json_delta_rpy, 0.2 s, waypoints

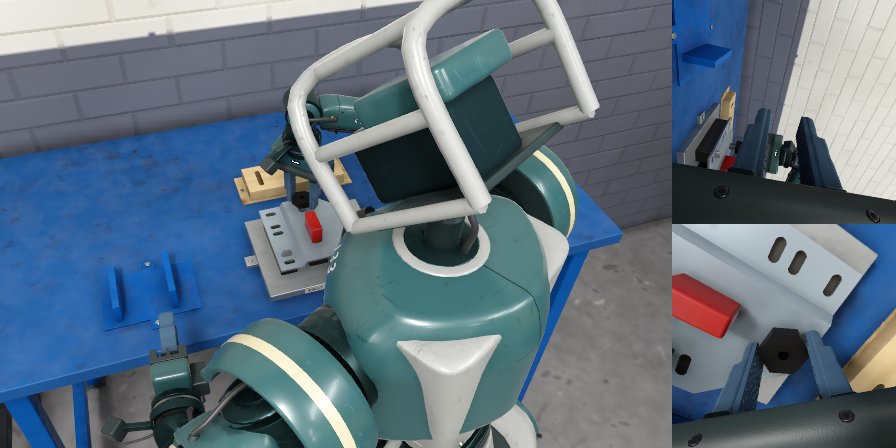R 451 -233 91, 0 0 -100, 97 24 0, 39. L 345 160 162, 83 -55 1, -1 0 100, 24. Base. Camera -186 436 920, 46 -55 -70, -75 -66 3

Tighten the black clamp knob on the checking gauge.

{"right": {"position": {"x": 0.2, "y": 0.3, "z": 0.0}, "rotation": {"roll": 0.0, "pitch": 0.0, "yaw": -4.5}, "grip": 0.27}, "base": {"forward": -0.1, "left": 0.1, "turn_left": 0.0}}
